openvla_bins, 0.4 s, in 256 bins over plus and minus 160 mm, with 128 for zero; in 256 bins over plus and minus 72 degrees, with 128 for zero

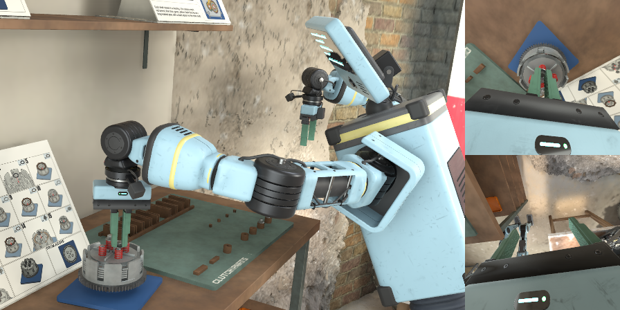R 255 -53 2054, -9 97 23, 35 -19 92, 100. L -229 172 1225, -9 97 24, -96 -3 -27, 9. Base. Camera 602, 9 -97 -24

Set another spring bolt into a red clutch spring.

128 128 128 128 128 128 232 128 127 128 121 202 146 0 128 128 128
